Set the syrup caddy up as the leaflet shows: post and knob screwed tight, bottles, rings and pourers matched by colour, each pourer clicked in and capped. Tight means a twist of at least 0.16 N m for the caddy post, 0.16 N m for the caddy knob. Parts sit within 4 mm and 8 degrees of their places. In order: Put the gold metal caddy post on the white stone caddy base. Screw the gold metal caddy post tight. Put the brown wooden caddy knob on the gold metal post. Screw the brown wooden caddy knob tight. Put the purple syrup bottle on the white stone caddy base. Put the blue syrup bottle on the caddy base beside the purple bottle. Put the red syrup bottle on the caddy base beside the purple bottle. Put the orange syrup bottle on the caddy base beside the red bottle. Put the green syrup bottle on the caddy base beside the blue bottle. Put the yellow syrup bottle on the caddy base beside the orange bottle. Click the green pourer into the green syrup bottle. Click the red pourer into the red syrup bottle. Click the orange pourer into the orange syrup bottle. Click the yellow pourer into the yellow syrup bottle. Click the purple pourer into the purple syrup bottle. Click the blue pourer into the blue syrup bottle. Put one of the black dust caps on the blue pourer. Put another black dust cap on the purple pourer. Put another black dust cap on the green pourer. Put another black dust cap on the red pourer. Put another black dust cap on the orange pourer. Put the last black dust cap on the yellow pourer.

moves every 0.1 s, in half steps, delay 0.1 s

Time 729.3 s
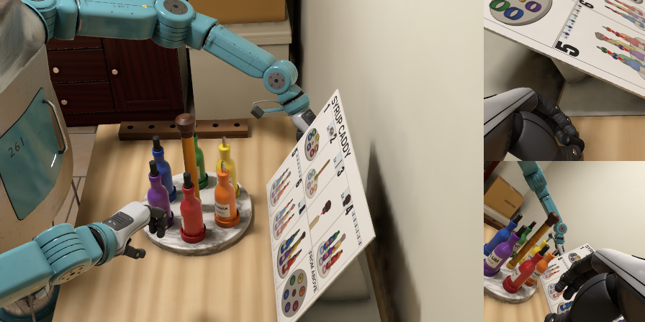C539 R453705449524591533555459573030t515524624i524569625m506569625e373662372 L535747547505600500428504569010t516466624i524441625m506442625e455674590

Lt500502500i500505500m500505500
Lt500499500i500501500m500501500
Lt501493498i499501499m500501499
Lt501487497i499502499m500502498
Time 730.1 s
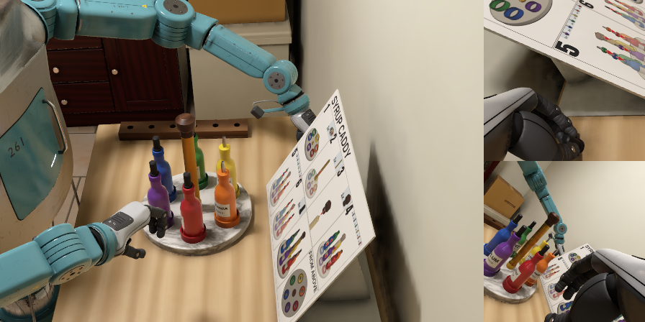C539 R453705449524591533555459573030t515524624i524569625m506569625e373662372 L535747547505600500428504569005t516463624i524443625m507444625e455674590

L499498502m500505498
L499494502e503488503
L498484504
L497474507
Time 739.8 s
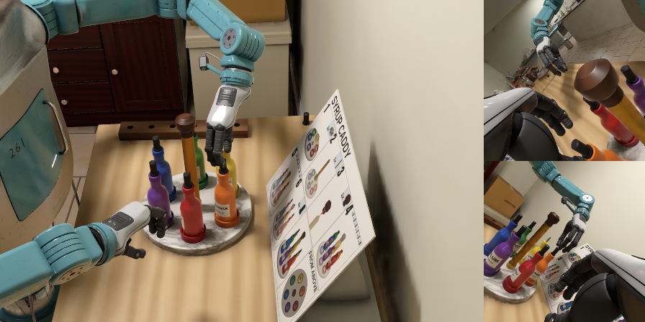C539 R453705449524591533555459573030t515524624i524569625m506569625e373662372 L484702505499599486528514595039t515481624i524426625m507426625e457658593

L511462543504484500500e485470533
L521478569507474499500
L526488587510468498500
L529492595510466498500
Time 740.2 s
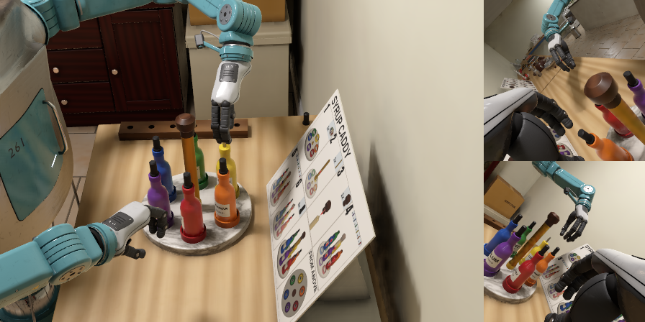C539 R453705449524591533555459573030t515524624i524569625m506569625e373662372 L488695518502600491512509599039t515481624i524426625m507426625e452652603

L533498595507466499500e461488555
L537504592506466501500
L540512589504464500500
L542518586503464499500
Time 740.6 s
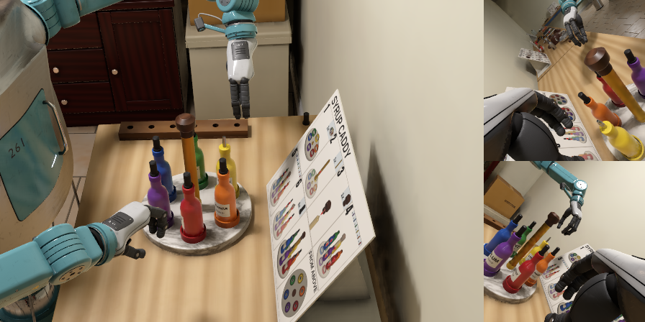C539 R453705449524591533555459573030t515524624i524569625m506569625e373662372 L495695536504600496490505599039t515481624i524426625m507426625e446651612

L544522582502464501500
L546524581502464501500
L546526581500464500500e477500520
L546526581501464498500
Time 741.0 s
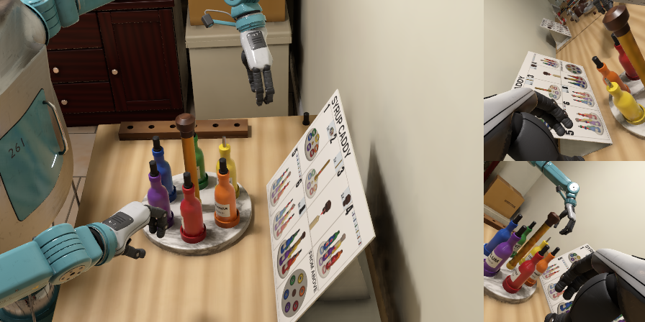C539 R453705449524591533555459573030t515524624i524569625m506569625e373662372 L504700553504600498464504593039t515481624i524426625m507426625e439653619

L548526582501464498500
L548534582502464501500
L551544581500464500500
L548554577501466498500
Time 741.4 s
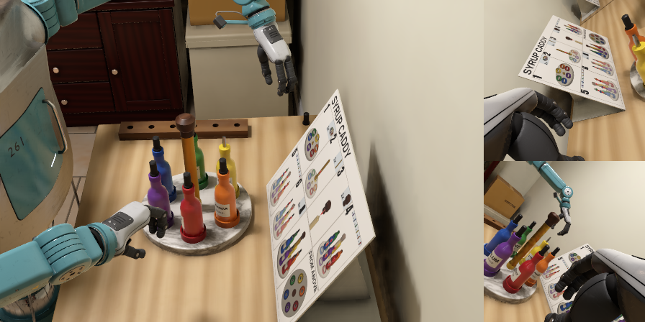C539 R453705449524591533556459573030t515524624i524569625m506569625e373662372 L515706570505600499440504580039t515481624i524426625m507426625e436654621

L546560572501468498500
L544564567501470498500
L542570561500472500500
L540572556502476501500e524524476
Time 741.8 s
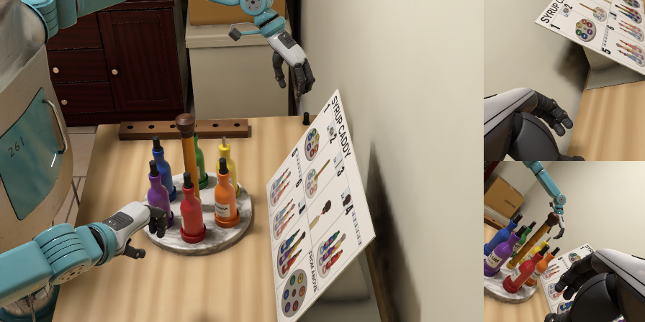C539 R453705449524591533555459573030t515524624i524569625m506569625e373662372 L524719586505600500423504564039t515481624i524426625m507426625e437658620

L534568545503482499500
L530560531501490498500
L520554518501496498500
L515546511
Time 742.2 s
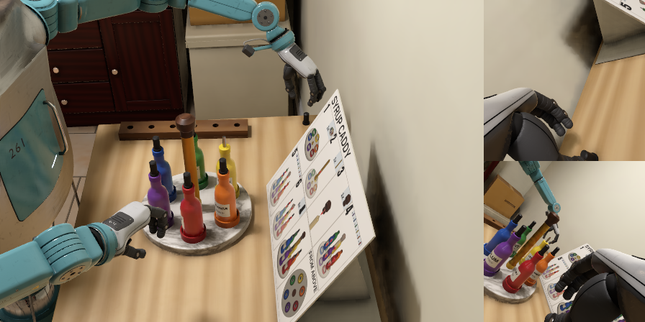C539 R453705449524591533556459573030t515524624i524569625m506569625e373662372 L531733594505600501417503555039t515481624i524426625m507426625e442664615

L510532507
L506522505
L503510503
hold
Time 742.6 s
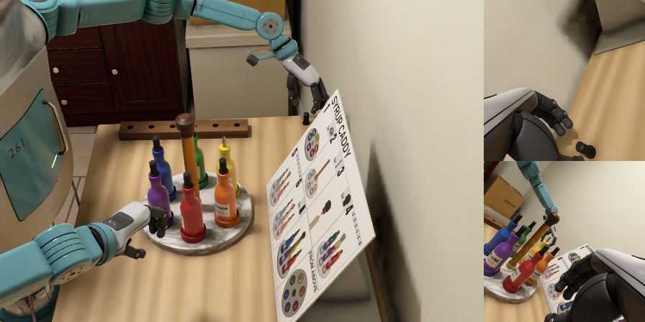C539 R453705449524591533556459573030t515524624i524569625m506569625e373662372 L533740596505600501417504555039t515481624i524426625m507426625e445669610

hold
L500504500
L503512499t500498500i500502500m500502500
L503522499t501496500
L503526499t500498500m500502500
